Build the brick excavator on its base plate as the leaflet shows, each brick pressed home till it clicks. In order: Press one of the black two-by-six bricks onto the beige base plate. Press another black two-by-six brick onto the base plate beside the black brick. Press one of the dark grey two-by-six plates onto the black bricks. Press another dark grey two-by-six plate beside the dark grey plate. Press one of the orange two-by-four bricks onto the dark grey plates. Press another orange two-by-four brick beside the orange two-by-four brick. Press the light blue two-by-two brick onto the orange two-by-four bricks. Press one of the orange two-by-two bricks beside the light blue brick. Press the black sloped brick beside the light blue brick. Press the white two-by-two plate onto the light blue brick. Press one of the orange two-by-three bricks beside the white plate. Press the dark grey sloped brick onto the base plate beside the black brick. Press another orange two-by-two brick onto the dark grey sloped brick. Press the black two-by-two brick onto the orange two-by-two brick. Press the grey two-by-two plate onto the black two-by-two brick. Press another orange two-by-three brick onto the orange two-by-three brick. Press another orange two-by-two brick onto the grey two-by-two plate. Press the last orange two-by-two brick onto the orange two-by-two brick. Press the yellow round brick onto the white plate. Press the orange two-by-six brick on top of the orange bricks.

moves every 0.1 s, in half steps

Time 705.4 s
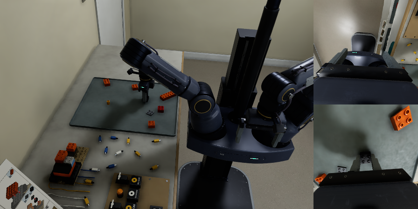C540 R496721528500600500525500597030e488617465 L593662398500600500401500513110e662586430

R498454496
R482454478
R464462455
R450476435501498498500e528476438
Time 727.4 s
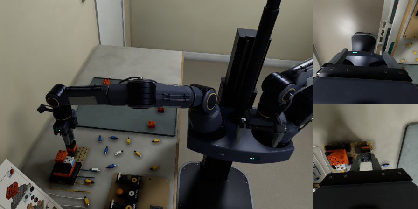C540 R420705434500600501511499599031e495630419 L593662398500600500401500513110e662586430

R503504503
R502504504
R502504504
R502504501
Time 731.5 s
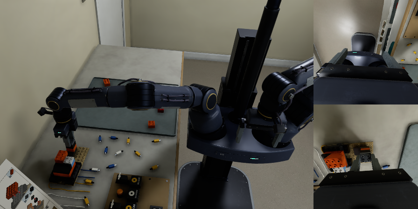C540 R419708434501600501511499599031e494632419 L593662398500600500401500513110e662586430

R502514501
R502514501
R502512501
R502514501
R502516501
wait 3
R502518501
hold
hold
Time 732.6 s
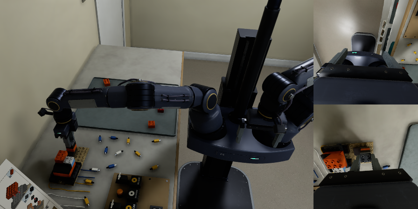C540 R419709434501600501511499599031e494632420 L593662398500600500401500513110e662586430

R502514501
R502508501
R502504501
R502502501
R502500501
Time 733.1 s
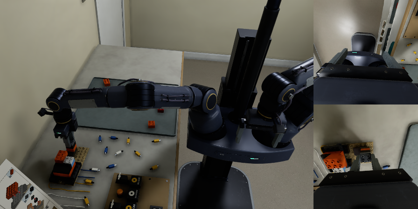C540 R419709434501600501511499599031e494632420 L593662398500600500401500513110e662586430

R502498501
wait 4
R503498503500500500514
R503498503500500500511
hold
hold
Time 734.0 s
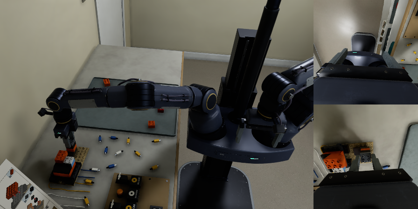C540 R419709434501600501511499599041e494631420 L593662398500600500401500513110e662586430

R502498501
hold
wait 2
R503490503
R503482503
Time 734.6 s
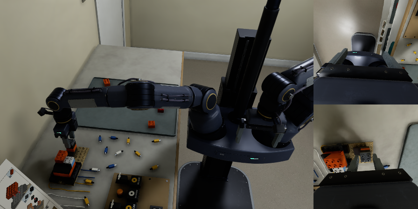C540 R419708435501600501511498599042e494631420 L593662398500600500401500513110e662586430

R503466505
R503456513
R508464540
R514482571
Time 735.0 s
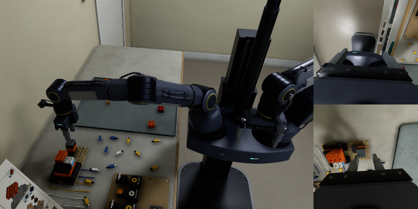C540 R420702438501600501511498599042e495627422 L593662398500600500401500513110e662586430

R517496592e493484528
R518502603499502502500
R517506605500508500500
R516506606500514500500e479502535
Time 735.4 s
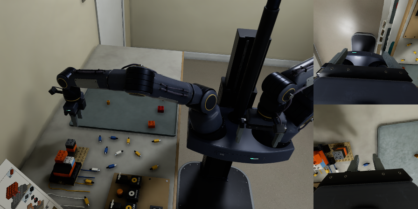C540 R424702461501600501515499599042e493624429 L593662398500600500401500513110e662586430

R519508606500522500500
R523508610500530500500
R520506605500532500500
R517504605500534500500e471518544
